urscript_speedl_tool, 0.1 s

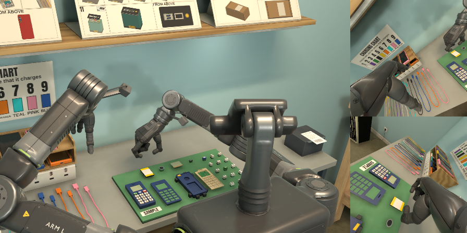R -50 775 1167, 0 100 0, -87 0 -50, 24, tips 16 20 106, 17 74 108, 6 43 74, -10 40 66, -22 39 60. L -216 561 915, 0 100 0, 49 0 -87, 96, tips 15 12 123, 21 -106 124, 4 -106 125, -13 -107 122, -28 -104 102. Base. Camera 864, 3 46 89, 100 -6 0

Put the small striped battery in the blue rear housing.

speedl(in_tool([0.001, 0.005, 0.032, 0.00, 0.00, 0.00]), a=5) # right
rq_move(191) # right
set_thumb([0.000, 0.000, 0.000]) # right
set_index([0.000, 0.000, 0.000]) # right
set_middle([0.000, 0.000, 0.000]) # right
set_ring([0.000, 0.000, 0.000]) # right
set_little([0.000, 0.000, 0.000]) # right
speedl(in_tool([0.000, 0.000, 0.000, 0.00, 0.00, 0.00]), a=5) # left
rq_move(0) # left
set_thumb([0.000, 0.000, 0.000]) # left
set_index([0.000, 0.000, 0.000]) # left
set_middle([0.000, 0.000, 0.000]) # left
set_ring([0.000, 0.000, 0.000]) # left
set_little([0.000, 0.000, 0.000]) # left
set_base([0.000, 0.000, 0.00])
